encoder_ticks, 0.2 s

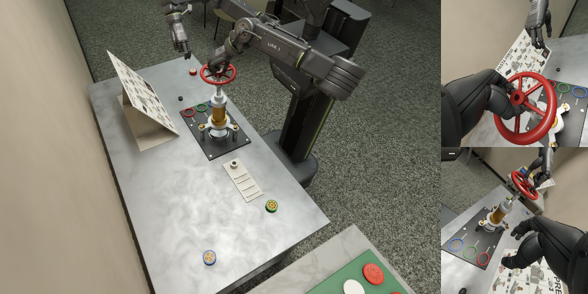R joints 128 55 -110 86 140 -81 -54, 493 -238 322, 0 0 -100, 11 99 0, 45, tips 13 10 104, 20 68 106, 5 68 105, -8 34 55, -17 33 50. L joints 133 29 -100 103 108 -61 46, 459 -14 360, -6 -9 -99, -84 54 0, 15, tips 13 -20 104, 12 -57 104, 5 -38 53, -9 -36 47, -18 -35 42. Torso joints 593. Base. Camera 816 653 916, -29 -53 -80, -88 48 0
3501,2678,794,3023,3639,1129,1433,45,13,10,104,20,68,106,5,68,105,-8,34,55,-17,33,50,3563,2378,908,3223,3275,1349,2574,15,13,-20,104,12,-57,104,5,-38,53,-9,-36,47,-18,-35,42,593,0,0,2048

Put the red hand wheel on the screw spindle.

3502,2678,793,3024,3639,1129,1433,46,13,10,104,20,68,106,5,68,105,-8,34,55,-17,33,50,3559,2381,908,3227,3275,1353,2576,0,15,-50,92,18,-28,92,5,-38,53,-9,-35,47,-18,-35,42,593,0,0,2048
